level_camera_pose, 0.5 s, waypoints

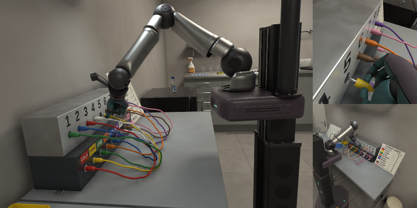R -222 258 962, -43 90 8, 17 0 98, 2, tips 18 34 106, 18 58 108, 6 44 63, -10 42 56, -22 42 51. Base. Camera 416, -1 21 98, 100 7 0
R445564491457590508517500598002t500500500i500500500m500500500r500500500l500500500 B500500500

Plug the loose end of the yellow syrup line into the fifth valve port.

R442562491457590508518500598000t502517490i504482488l501499501
